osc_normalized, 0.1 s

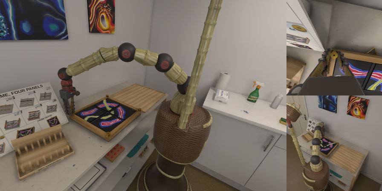R 709 410 927, 1 0 -100, 21 -98 0, 23. Base. Camera -106 883 1515, 41 -79 -45, -86 -51 10

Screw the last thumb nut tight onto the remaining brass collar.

[0.000, 0.000, 0.000, 0.001, 0.003, -0.343, 0.81, 0.000, 0.000, 0.000]
